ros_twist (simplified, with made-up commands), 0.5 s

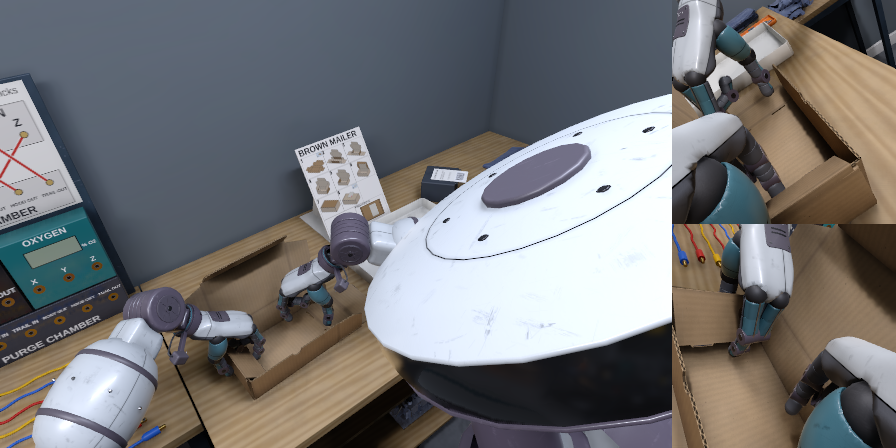R 667 -85 58, -1 -1 -100, 73 69 -1, 48, tips 22 11 153, 21 105 155, 9 55 93. L 670 86 32, 0 0 -100, -2 100 0, 28, tips 21 -24 153, 22 -91 155, 9 -54 93. Base. Camera 16 202 808, 70 -42 -57, -56 -82 -9

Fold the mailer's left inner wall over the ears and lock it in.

right_twist: {linear: {x: -0.001, y: 0.002, z: -0.079}, angular: {x: 0.00, y: 0.00, z: 0.00}}
right_gripper: {position: 0.049}
right_thumb: {thumb_x: 0.000, thumb_y: 0.000, thumb_z: 0.000}
right_index: {index_x: 0.000, index_y: 0.000, index_z: 0.000}
right_middle: {middle_x: 0.000, middle_y: 0.000, middle_z: 0.000}
left_twist: {linear: {x: 0.000, y: 0.000, z: 0.000}, angular: {x: 0.00, y: 0.00, z: 0.00}}
left_gripper: {position: 0.026}
left_thumb: {thumb_x: 0.000, thumb_y: -0.001, thumb_z: 0.002}
left_index: {index_x: 0.000, index_y: 0.000, index_z: 0.000}
left_middle: {middle_x: -0.002, middle_y: 0.001, middle_z: 0.001}
cmd_vel: {linear: {x: 0.000, y: 0.000}, angular: {z: 0.000}}
